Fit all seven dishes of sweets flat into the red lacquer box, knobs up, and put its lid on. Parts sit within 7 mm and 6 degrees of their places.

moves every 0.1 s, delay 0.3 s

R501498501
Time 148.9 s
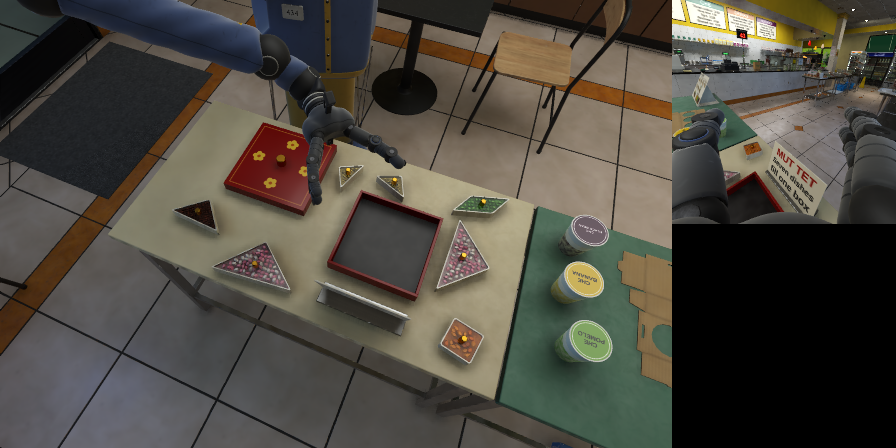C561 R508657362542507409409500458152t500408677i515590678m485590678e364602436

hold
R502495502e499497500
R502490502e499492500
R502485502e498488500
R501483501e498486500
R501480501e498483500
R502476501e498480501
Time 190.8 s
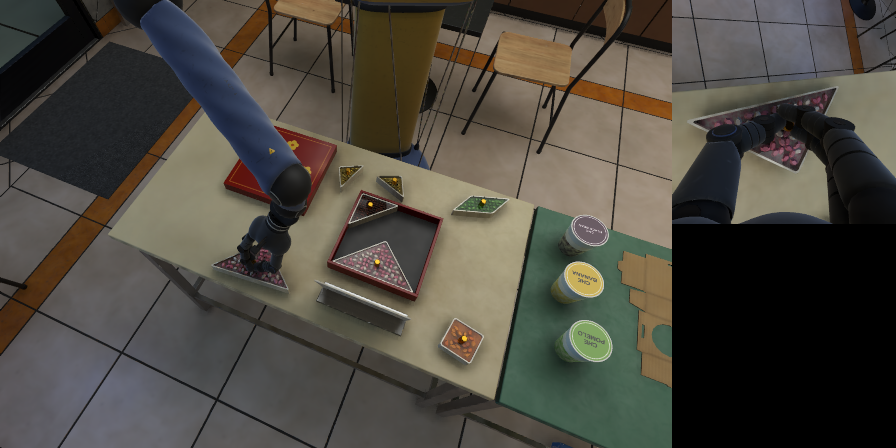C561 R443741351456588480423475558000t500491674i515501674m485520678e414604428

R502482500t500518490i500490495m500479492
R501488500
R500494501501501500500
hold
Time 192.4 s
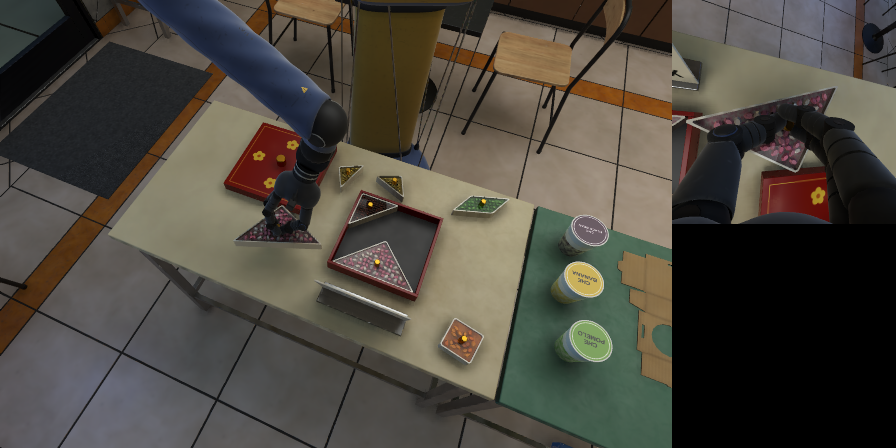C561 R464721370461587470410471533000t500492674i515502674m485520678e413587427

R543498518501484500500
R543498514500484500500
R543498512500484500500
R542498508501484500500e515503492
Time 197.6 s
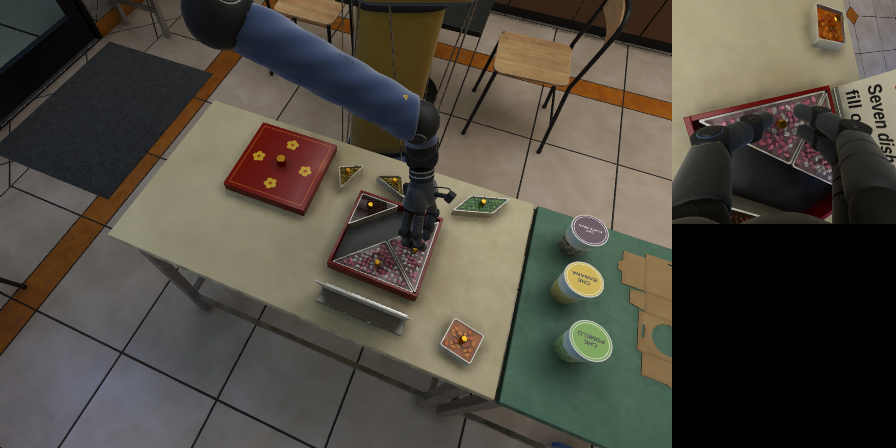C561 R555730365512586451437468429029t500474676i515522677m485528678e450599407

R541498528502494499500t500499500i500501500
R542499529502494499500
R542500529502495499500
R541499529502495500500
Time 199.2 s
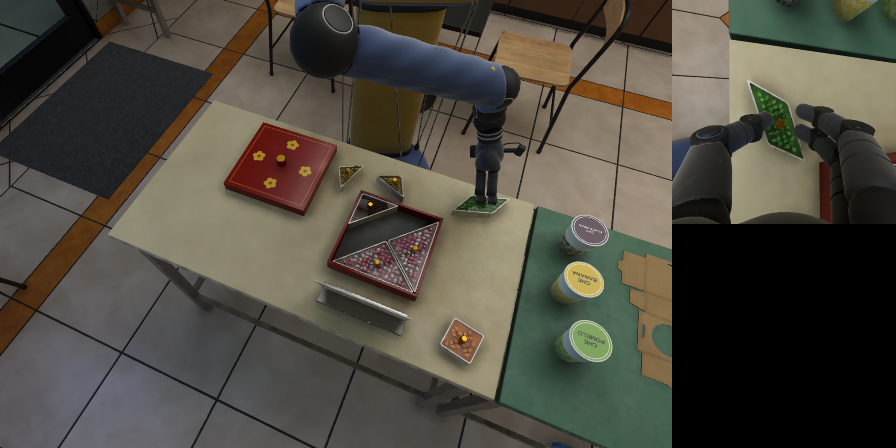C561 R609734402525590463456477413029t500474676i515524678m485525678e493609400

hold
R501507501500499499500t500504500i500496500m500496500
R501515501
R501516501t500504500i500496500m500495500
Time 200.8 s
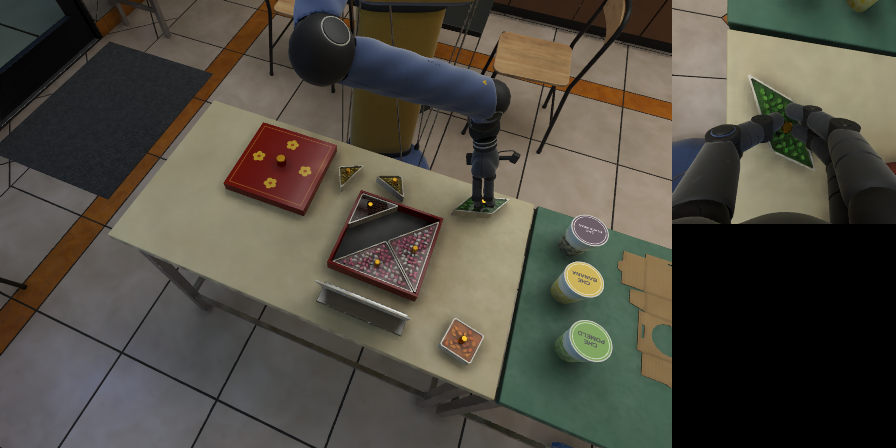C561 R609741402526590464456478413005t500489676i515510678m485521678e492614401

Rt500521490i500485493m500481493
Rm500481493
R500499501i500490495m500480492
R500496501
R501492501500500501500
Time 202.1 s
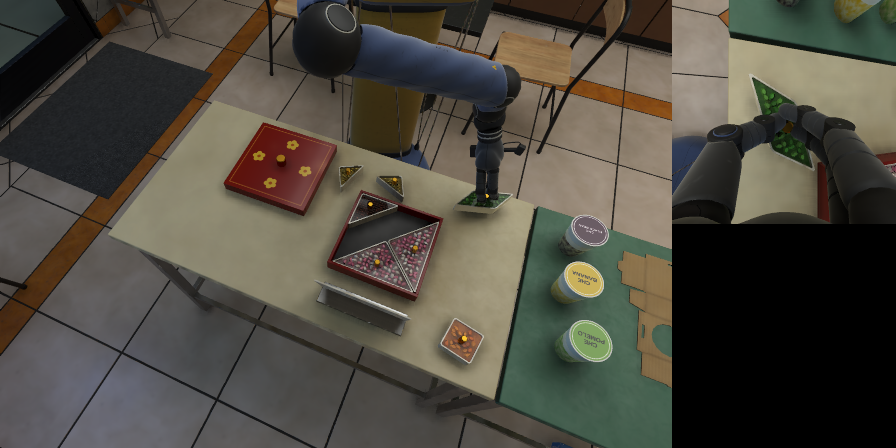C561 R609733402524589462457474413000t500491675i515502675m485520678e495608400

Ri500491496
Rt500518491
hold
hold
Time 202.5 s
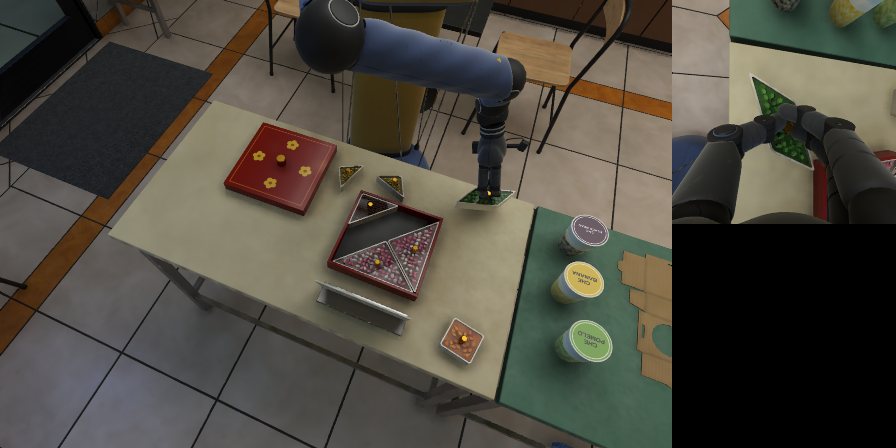C561 R609730402523589461457474414000t500492674i515502674m485520678e496606400

hold
R501500502
hold
R501499501
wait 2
R497494500
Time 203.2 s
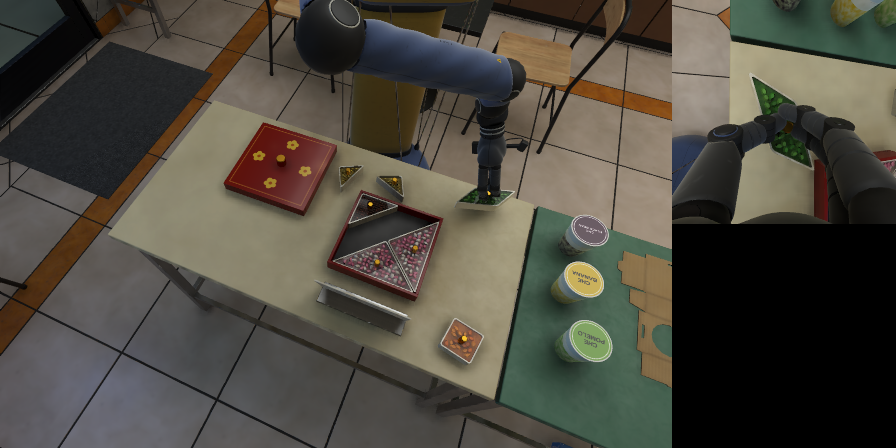C561 R609731402523589461457474414000t500492675i515502675m485520678e496606400

R492489499500501501500
R481483497500503501500
R469481494500505500500
R457482491500507500500
R450487490500507501500
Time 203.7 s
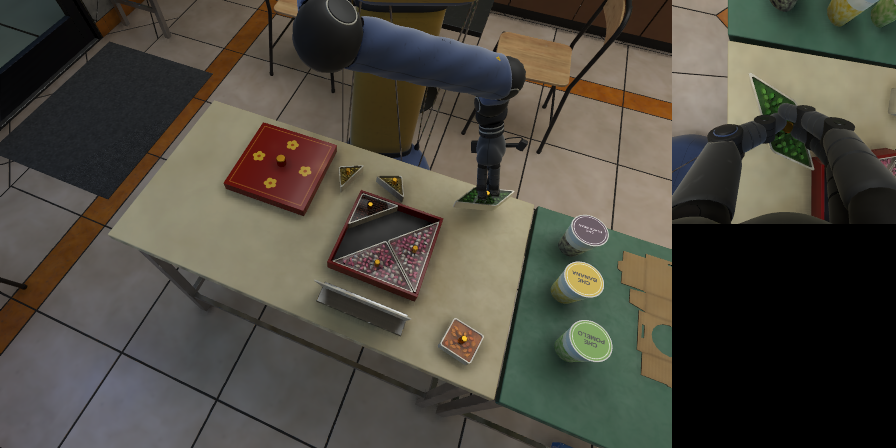C561 R607728401522589461457473414000t500492675i515502675m485520678e495604399

R448492490500507501500
R449497490500508500500e454491508
R449499490500508501500
R450499489500507501500i500490495m500478491
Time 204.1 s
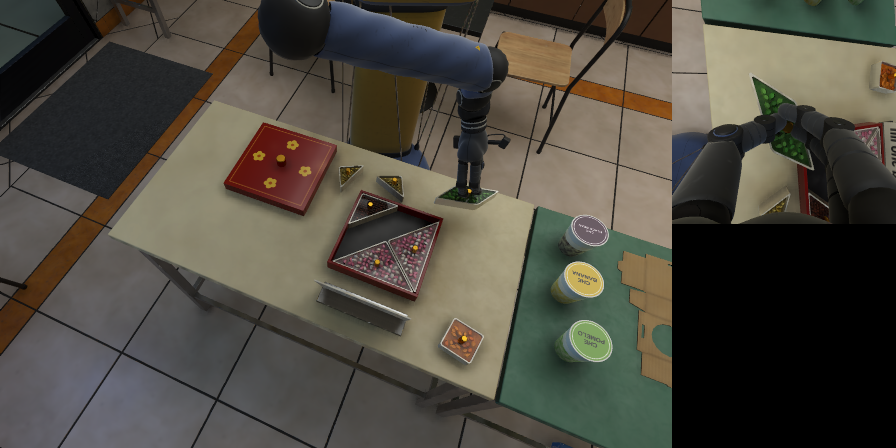C561 R589722397519589459449473418000t500492675i515502675m485520678e479598400

R452501490500507501500
R458504491500507501500
R471508494500505501500
R484510497
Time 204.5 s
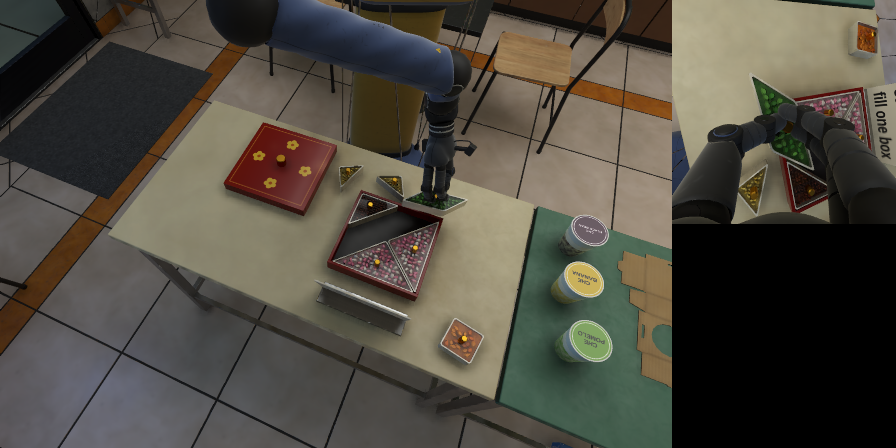C561 R566721392514589458440473424000t500492675i515502675m485520678e460594404

R494509499
R499506500
R501503502499501500500
R501500502
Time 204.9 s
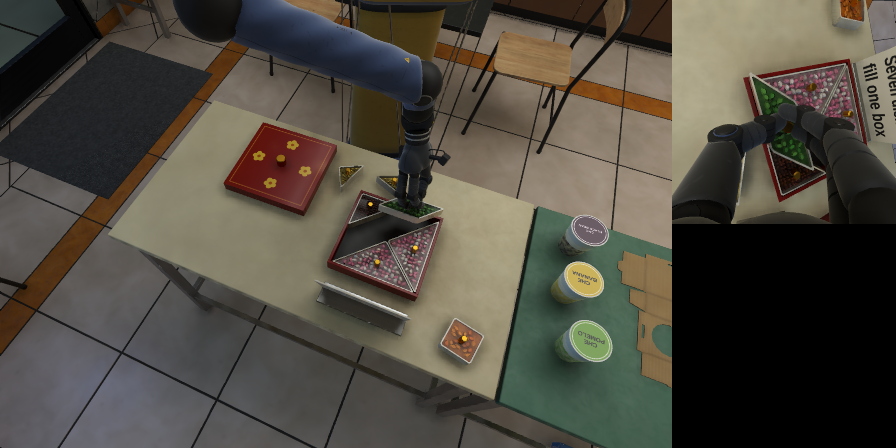C561 R552725389510590457435473429000t500492675i515501674m485520678e448596408

R501498501500500500500
hold
R501498501
hold
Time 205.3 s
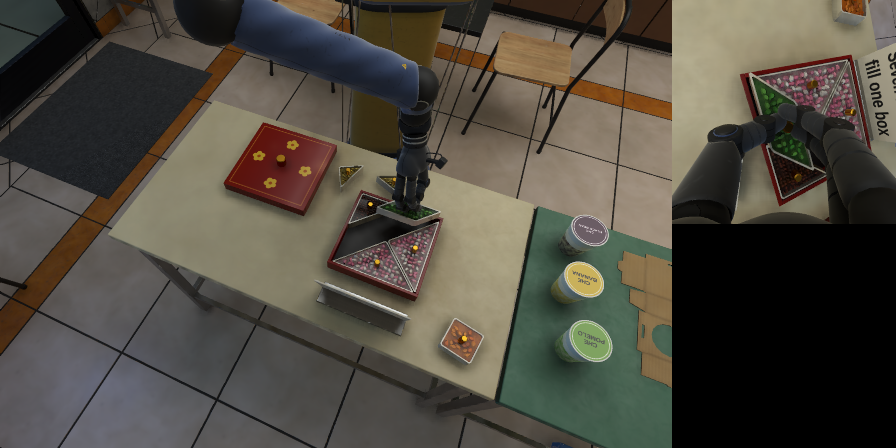C561 R552727389510589456435473429000t500492675i515501674m485520678e447598408

R501502502
R501505502
R501507501
R501507501
R501507501
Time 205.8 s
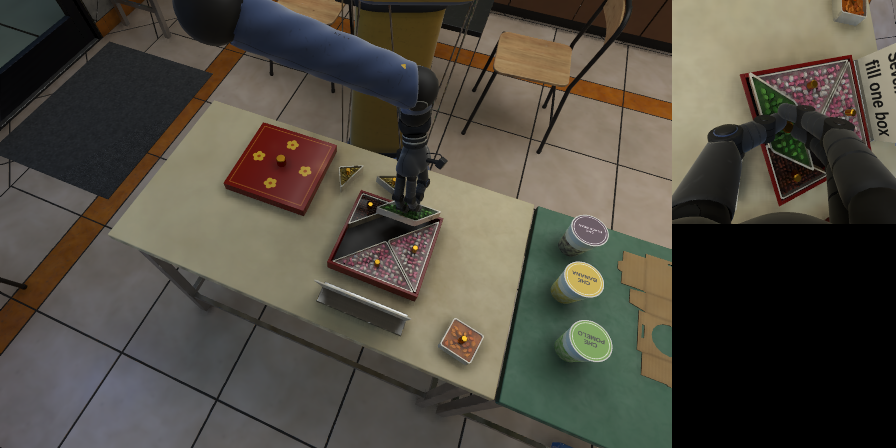C561 R552728389510589457435473429000t500492675i515501674m485520678e447598408

R501507501
R502508502
R502510503
R502511502
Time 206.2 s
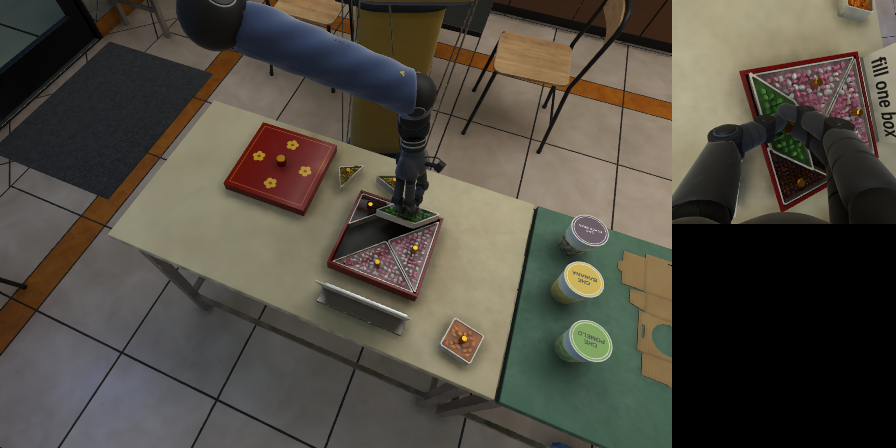C561 R552731389510589457435473429000t500492675i515501674m485520678e448601409

R502511502
R502508502
R501506502
hold
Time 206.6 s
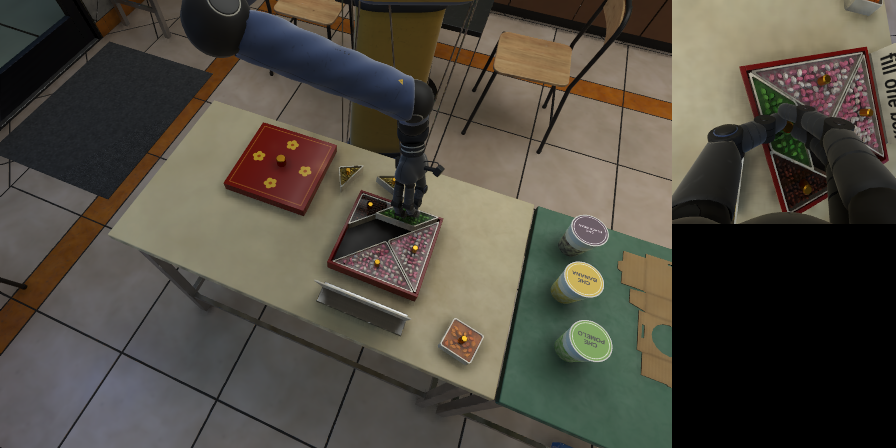C561 R552736389510590457435473429000t500492675i515501674m485520678e448604409

hold
hold
R501500501t500513494i500493497m500483493
Rt500504498i500498499m500494498
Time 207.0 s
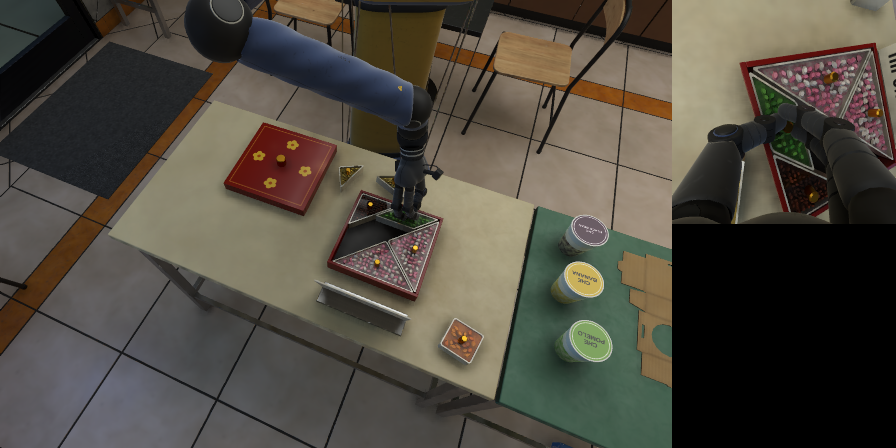C561 R552740390510589456435473429000t500492675i515501674m485520678e448607409

Rt500499500i500501500m500501500
R501499501t500498500i500502500m500502500
R501495501t500496500i500503500m500503500
R501491501t500495500i500504500m500504500
R501483501t500487501i500515502m500510500
R500478502500499500500t500488502i500517503m500506500
R500476505t500490501i500515502m500501499e495482499
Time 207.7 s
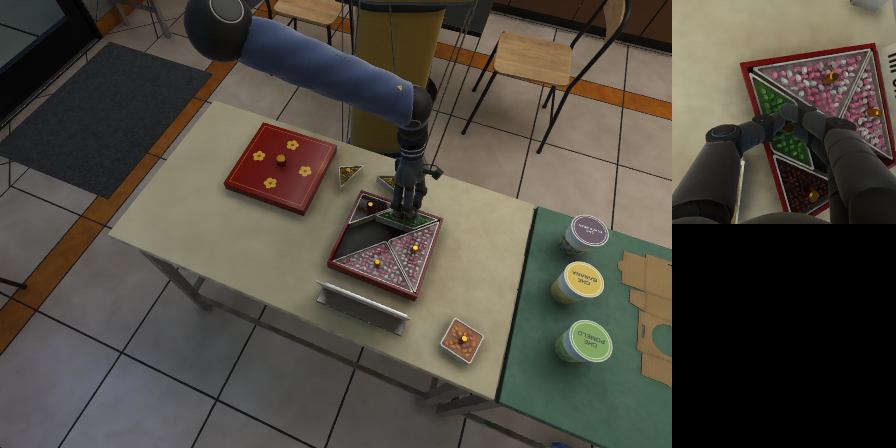C561 R552739390510589457435473429002t500489675i515504675m485523679e448606409

R499477510i500509501m500496499
R497483520501498499500m500495500
R494490532501497499500
R490495543501496499500t500499501m500498500
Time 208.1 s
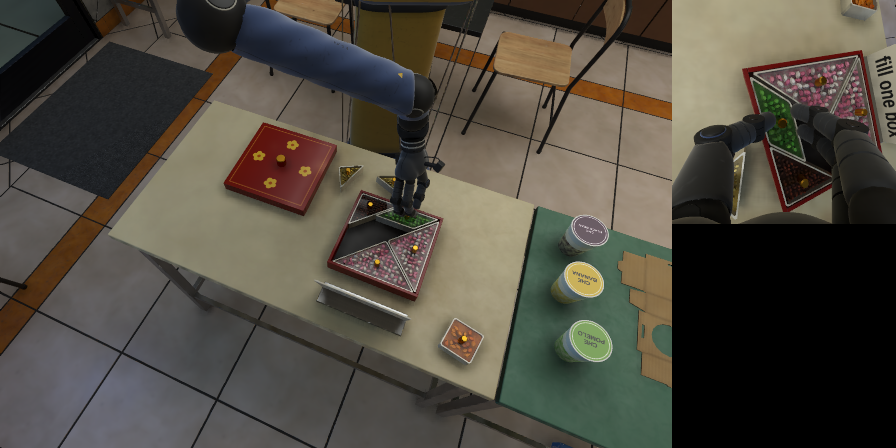C561 R552731391511589457435473429026t500477676i515520677m485529678e447600409

R490499548501496498500
R491504545501496498500
R492509540501496499500e484514511
R495513528
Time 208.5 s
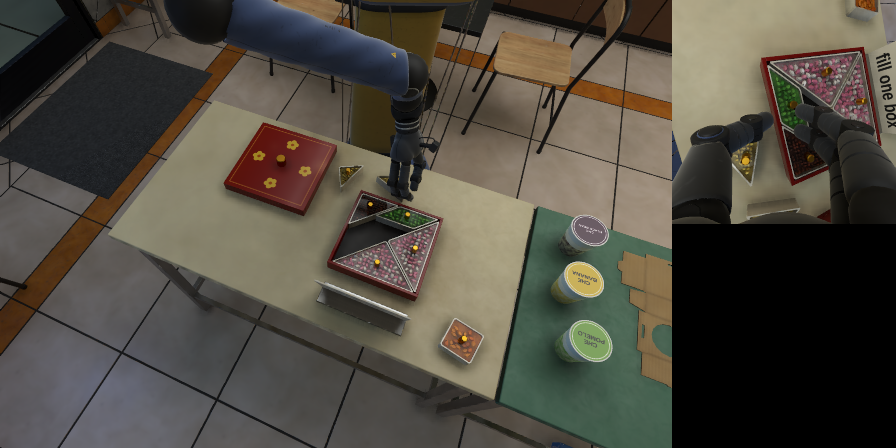C561 R549726403514590458438475426028t500474676i515524678m485525678e442598411

R497514515
R499512507501499500500
R501507504
R501503502
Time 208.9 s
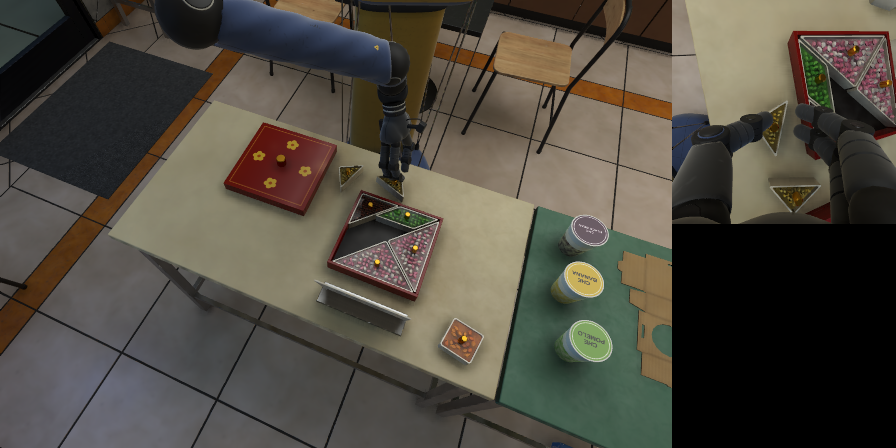C561 R545730420518590460441477422028t500474677i515524678m485524678e436604414

R501500501
hold
hold
hold
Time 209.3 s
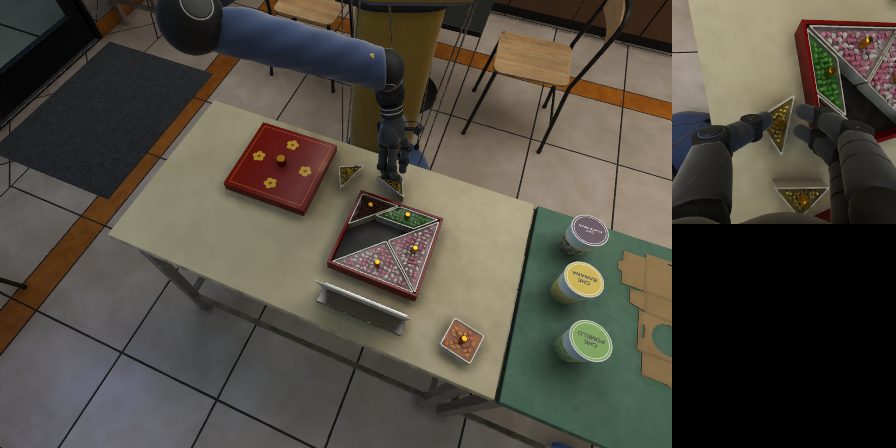C561 R544734421518590461442478422028t500474677i515524678m485524678e435608416

hold
R502508501t500506500i500496501m500495500
R502516501499501500500
R501517501t500506500i500496500m500495500
R501512500t500506500i500494500m500495500
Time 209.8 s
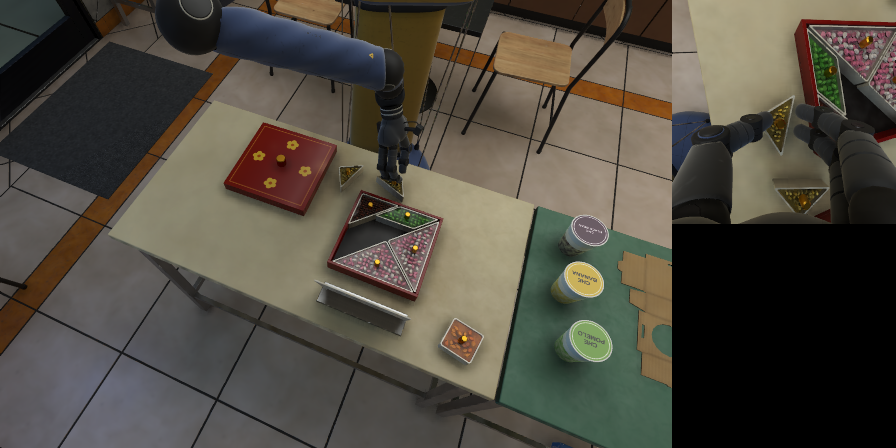C561 R545734421519590461442478422028t500474677i515524678m485524678e434608416

R501507501t500506500i500494500m500495500
R501503501t500505500i500495500m500499500
Rt500504501i500494500
R500502501t500504501i500494500
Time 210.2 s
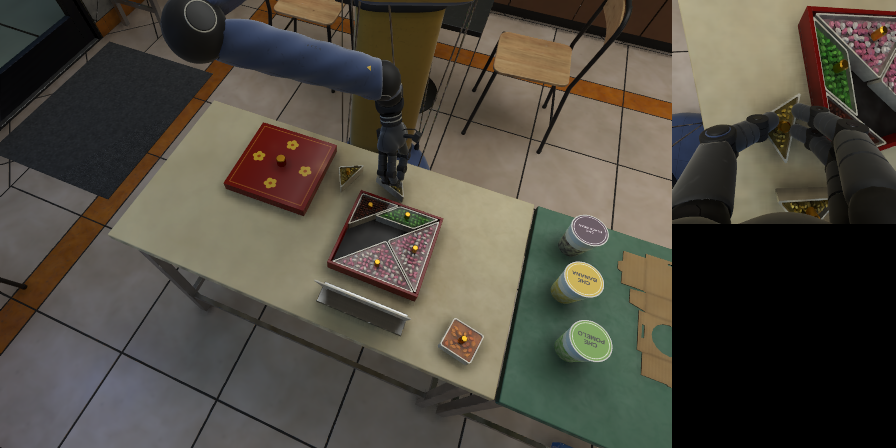C561 R545741421518590460441477422013t500483676i515518678m485519678e434614417

Rt500498501i500494500
Rt500499500i500497499
Rt500507497i500494497m500491497
Rt500516492i500489494m500484494
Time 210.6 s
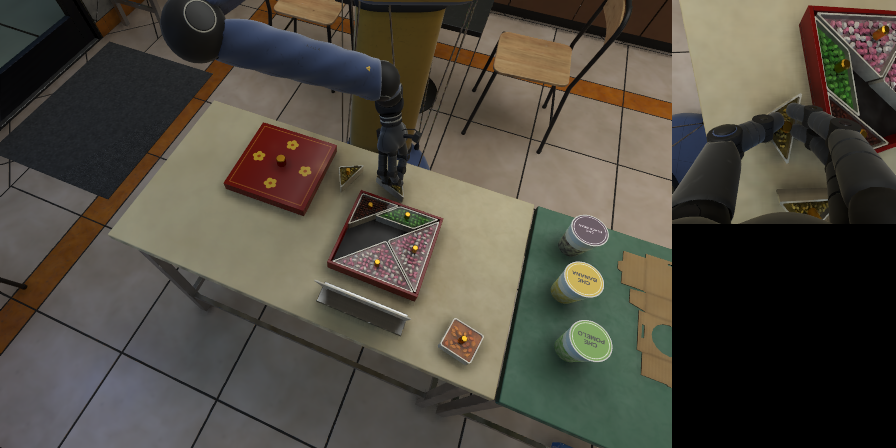C561 R545741421519590460441477422004t500489676i515511679m485520679e434614418

Rt500523488i500485492m500479491
Rt500521489i500488494
Rt500519490
Ri500491496m500478492
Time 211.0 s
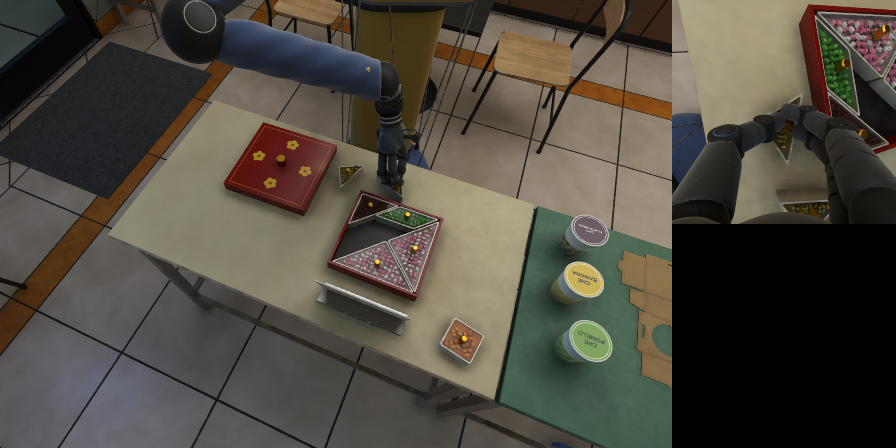C561 R545742421518590460441477422000t500491675i515504675m485520678e433615418

R501499501
R501498501
R501495501
R501491501500500501500t500514493i500495497m500482493
R501486501499500502500t500508497i500499500m500486495
R502482501t500507497i500500499m500487495
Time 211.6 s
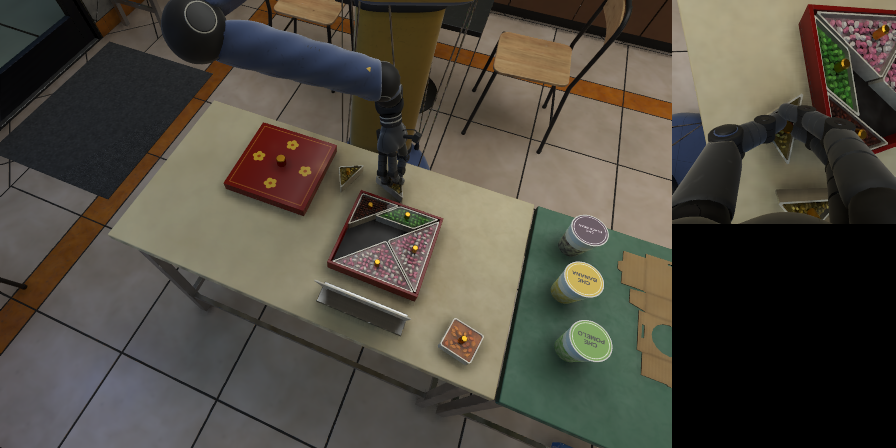C561 R545741421518590460441477422000t500492675i515502674m485520678e434615417

R502480502499500502500i500499500
R501481502499500502500t500511495i500497498m500485494
R501485501499500502500t500513494i500495498m500483494
R501490501t500515493i500493497m500482493
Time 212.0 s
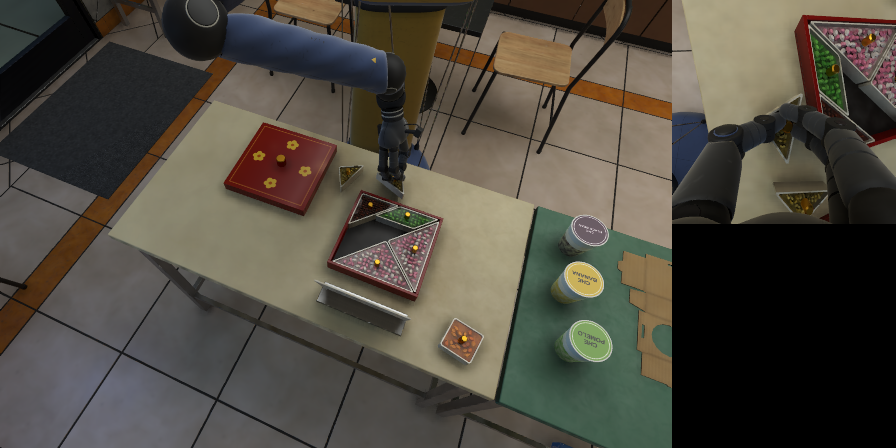C561 R545735421517590459442475423000t500491675i515504675m485520679e436611415

R502494501t500517491i500492496m500480492
Rt500519490i500491495m500478491
hold
Rm500477491
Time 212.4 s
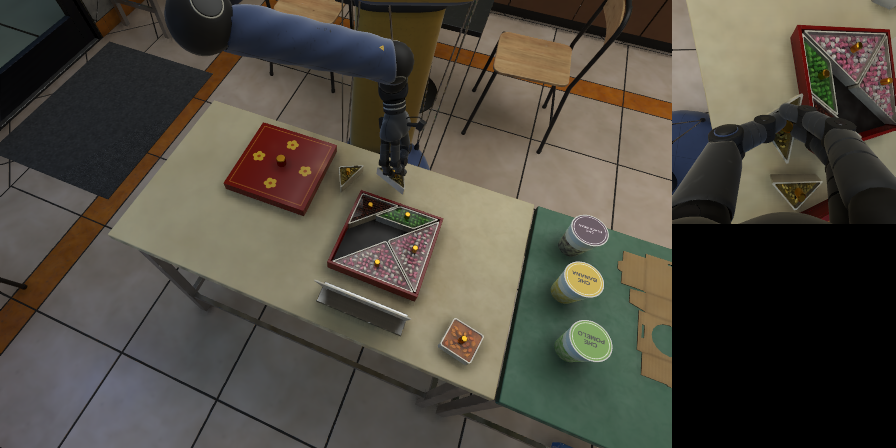C561 R545730421516589458442474423000t500492675i515503675m485520678e440606413

R501498501
R500494499500502501500e499494498
R498489496500503501500e501489497
R493484489500507500500e501481498
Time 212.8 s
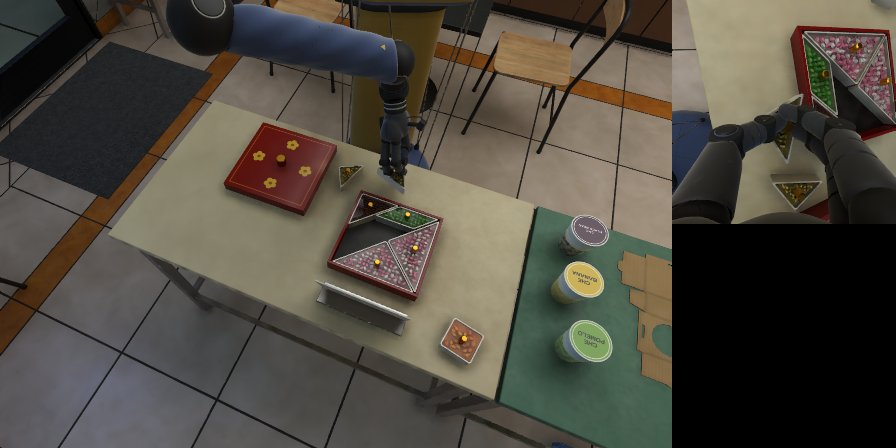C561 R545730421515589458442474423000t500492675i515502674m485520678e441606412

R488481482500512500500e501477497
R484482474500516501500
R482487470500519501500
R481493469500520501500
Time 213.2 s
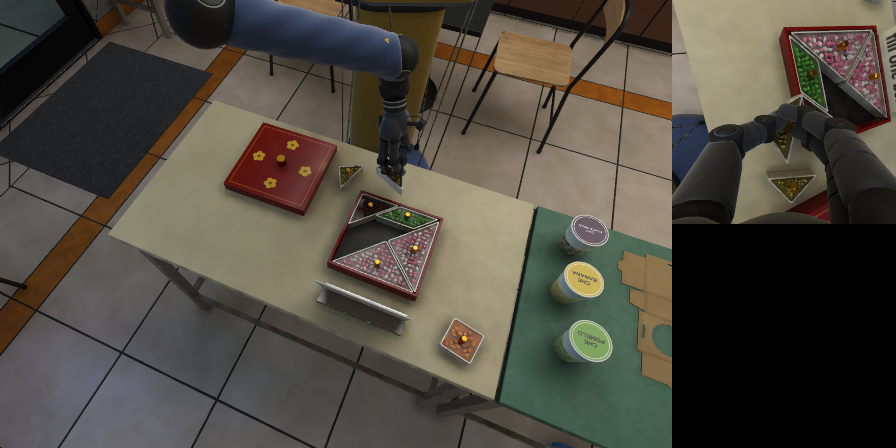C561 R542725417512589457436474427000t500492675i515502674m485520678e442601411

R481496469499520501500
R481498469499520501500
R482498469500519501500
R481498469500519501500
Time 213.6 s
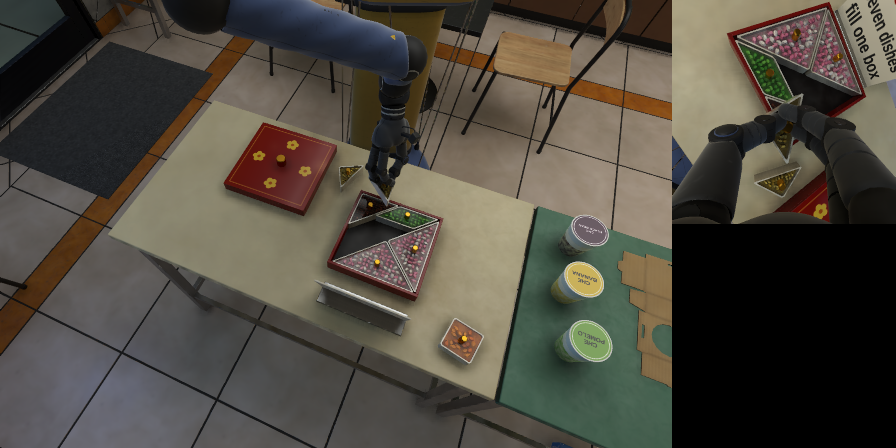C561 R533721404500590456419474447000t500492675i515502674m485520678e443593410

R481497469499519501500e504491498
R481497470499519501500e512478494
R481498469500519501500e512479494
R481498469500519501500e506490497
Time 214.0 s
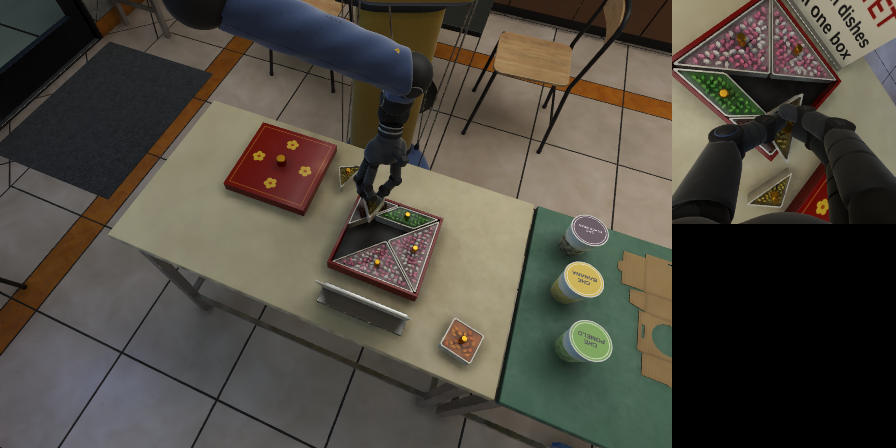C561 R524721390487590458407474473000t500492675i515502674m485520678e444591409

R481498471500519501500
R482500471500518501500
R483506475500516501500
R488508483499511501500
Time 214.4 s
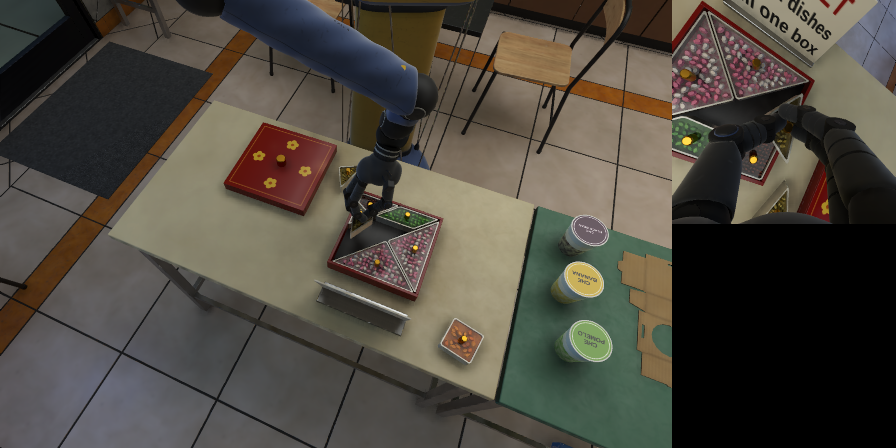C561 R515721376474590464404473501000t500492675i515502674m485520678e448583407

R494510490499506500500
R498508496500503500500
R500505500
R501502501
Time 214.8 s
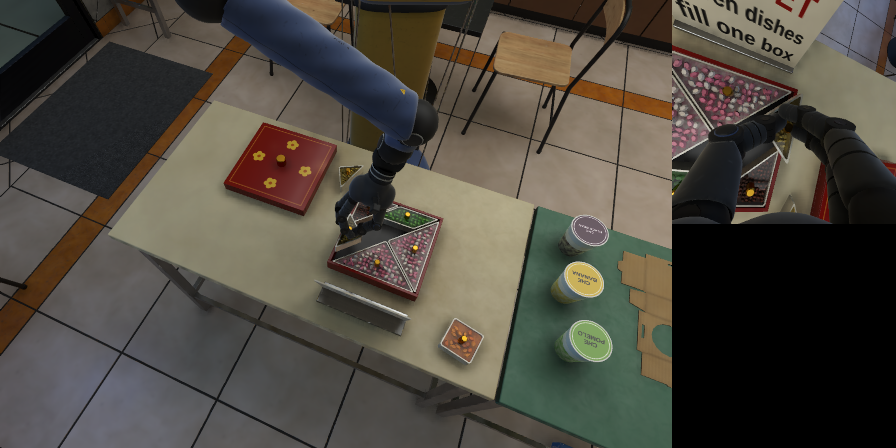C561 R508724367467589470406472521000t500492675i515502674m485520678e450586407

Rt500518491m500476490
hold
hold
hold
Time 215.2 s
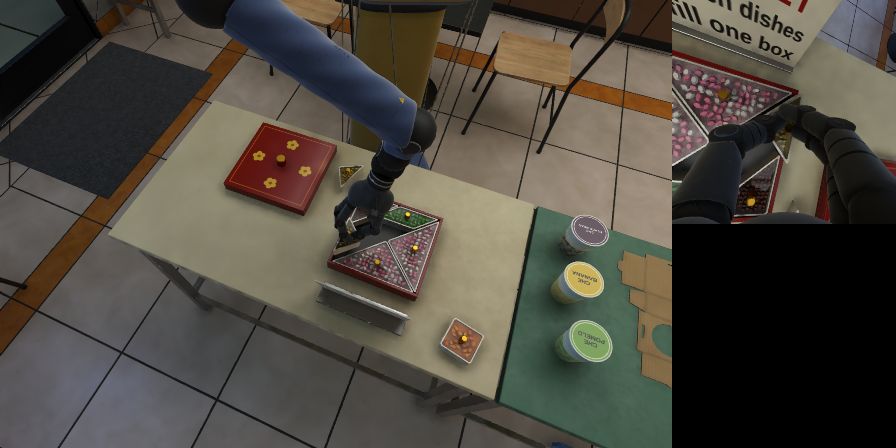C561 R508727366466590471407472522000t500492675i515502674m485520678e450588407

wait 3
R502501501
R502505502499499500500
R501508502
R500509501
R501508501
R501507501
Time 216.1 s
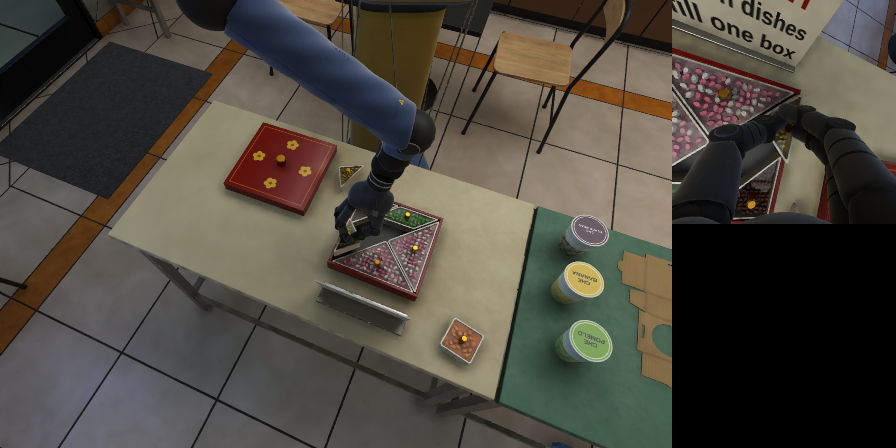C561 R508729366467589470406472521000t500492675i515502674m485520678e450589407

R500509501
R499511500
R499511499
R499510499
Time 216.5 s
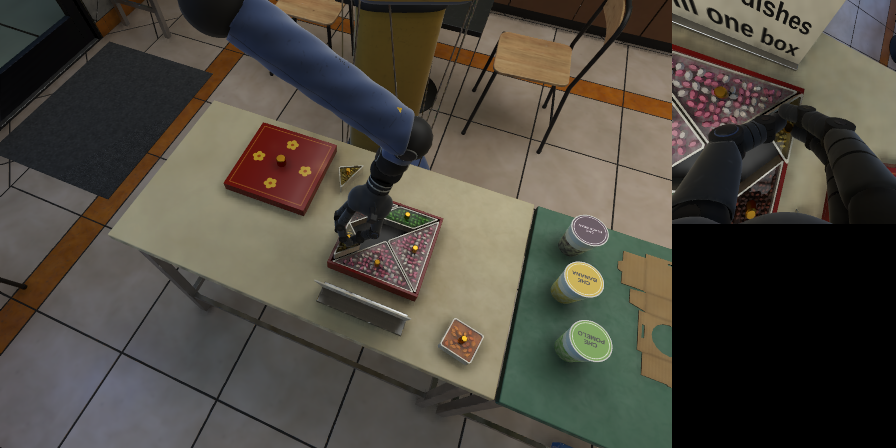C561 R508733366467589470406472521000t500492675i515502674m485520678e451592407

R499508500
R500506501
Rt500517492m500476489
hold
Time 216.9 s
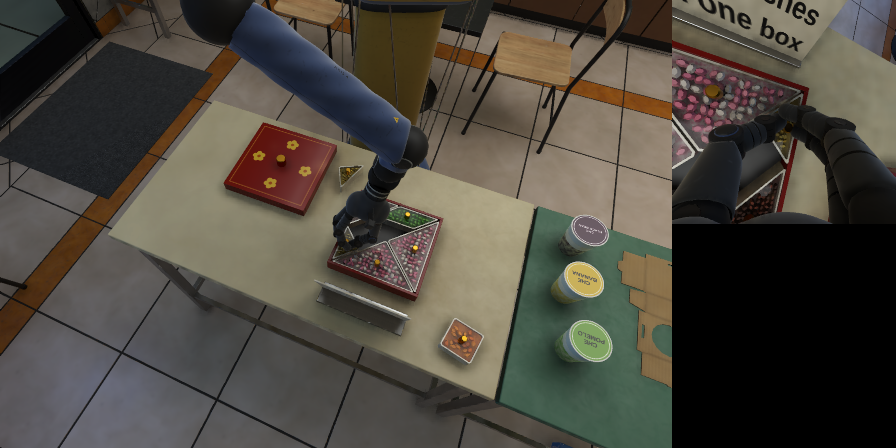C561 R507739365467589470406472521000t500492675i515502674m485520678e451596407

hold
R501501501t500508496i500496498m500487495
Rt500500499i500499500m500499500
Rt500498500i500501500m500501500
R501499501t500497500i500503500m500502500
R501495501t500496501i500504500m500503500
R501489502t500488501i500512501m500507499
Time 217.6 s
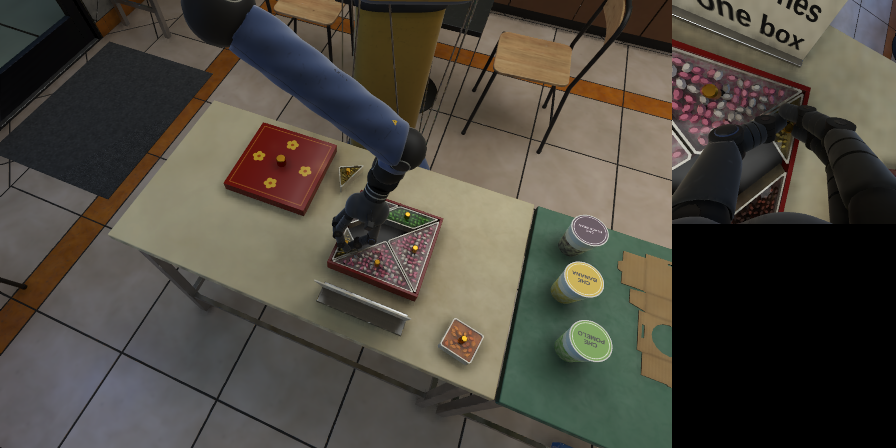C561 R507740365467589470406472521000t500492675i515503675m485521679e451597407

R501481502t500483501i500516502m500510499
R501475502500501500500t500487501i500515503m500506500e498485500
R501474507500503500500t500494501i500510502m500499500e498482499
R502476514500505500500i500506502m500495500e501484499
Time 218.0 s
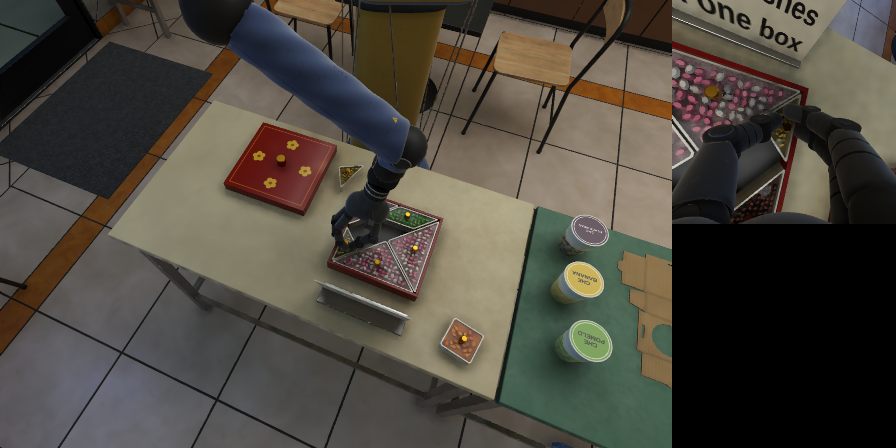C561 R507737365467589470406472521012t500484675i515510675m485526678e451596407

R502484528500509500500m500495500e508482496
R502493541501514499500m500497500
R503498550501518498500e520481493
R502499554500519498500
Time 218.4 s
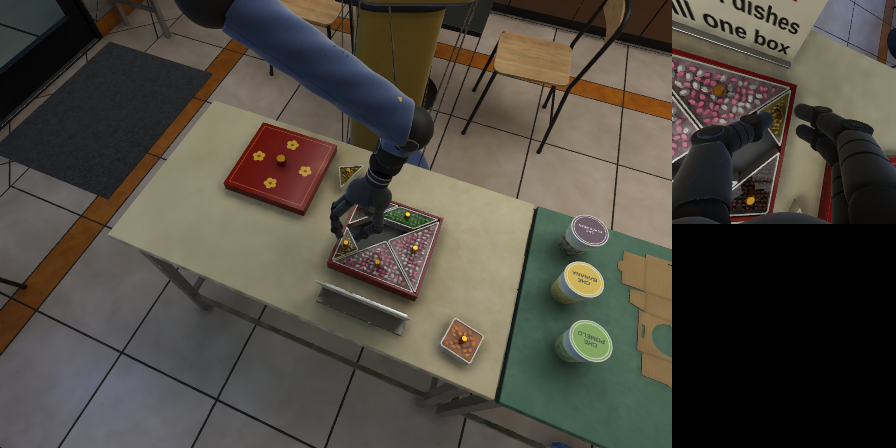C561 R507727369466589471407473527028t500474677i515523678m485527678e450588407

R502498555500519499500
R501500557501520499500
R502500557500520499500
R502500556500520499500
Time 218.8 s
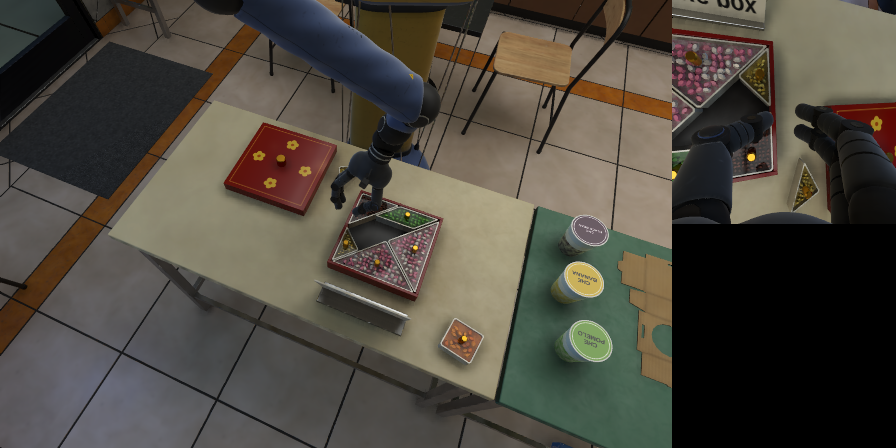C561 R507726391463591480416477549028t500474677i515524678m485525678e456581405

R502503554500519499500
R502507548500516499500
R502512536501512499500e533476490
R501515522501508500500
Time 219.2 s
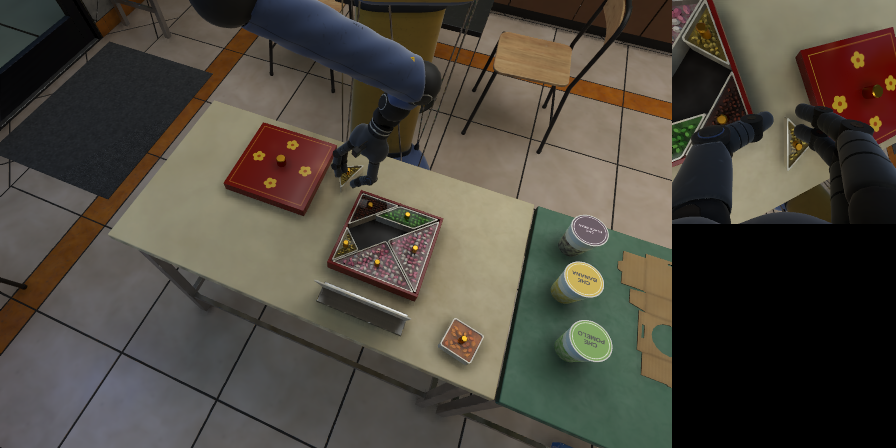C561 R507727415461591490434479572028t500474677i515524678m485525678e456587405

R502510508
R500510504
R499504500500500499500
R500501501
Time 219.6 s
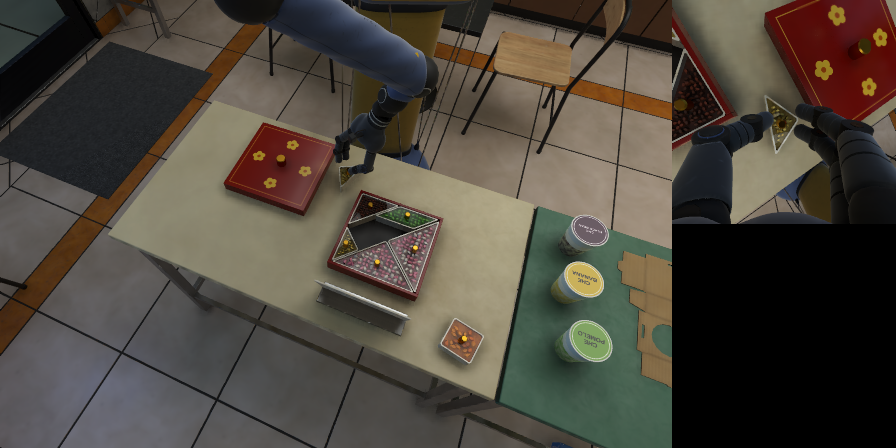C561 R508732429460592496446480581028t500474677i515524678m485525678e466583402

hold
hold
hold
hold
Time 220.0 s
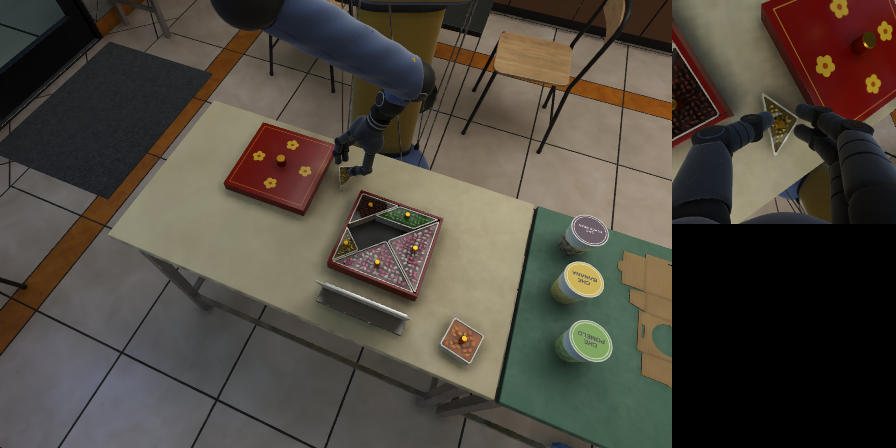C561 R507734429461592496445480581028t500474677i515524678m485525678e465586402

R501507500t500505500i500495500m500495500
R502515500501500500500
R502515501t500505500i500495500m500495500
R501511501t500505500i500495500m500495500
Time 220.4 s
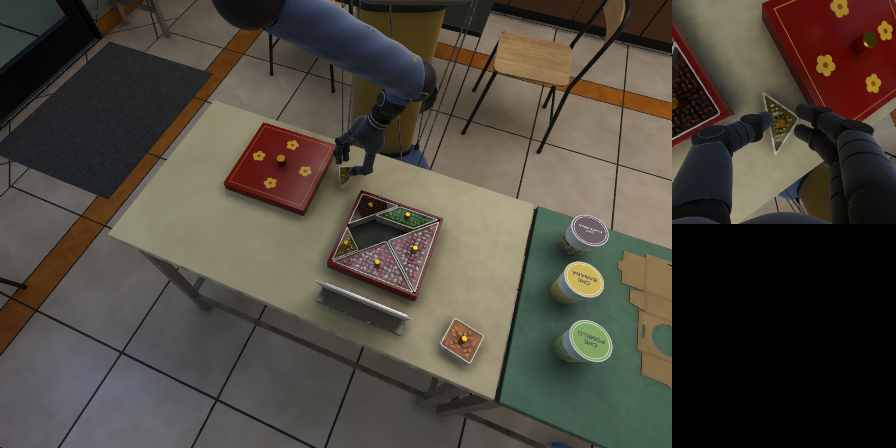C561 R508735429461592496445480581028t500474677i515524678m485525678e465586402

R501507501t500505500i500495500m500495500
R501503501t500505500i500495500m500499500
Rt500499500i500495500
Rt500499500i500495500
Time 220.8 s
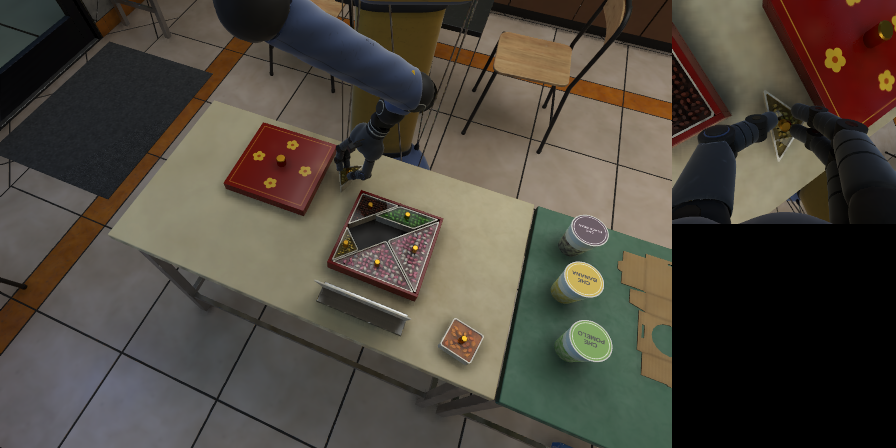C561 R508741429461592497446479581015t500481677i515518678m485519678e466591402

Ri500494500
R501500501i500494500
Rt500506498i500497499m500496499
Rt500515494i500492495m500489496
